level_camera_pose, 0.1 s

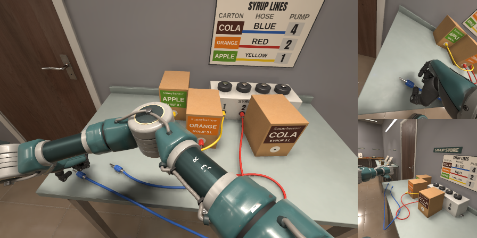R -346 500 317, -8 100 4, 46 0 89, 18, tips 16 24 106, 17 70 108, 6 44 74, -10 40 66, -21 39 60. Base. Head -24 40. Camera 1409, 0 65 76, 100 0 0
R414625329492600504546500589018t500500500i500500500m500500500r500500500l500500500 B500500500 E500500

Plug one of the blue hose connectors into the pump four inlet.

R414626329492600504545500589016t501501500m500499500r500501500l501500500 E501500
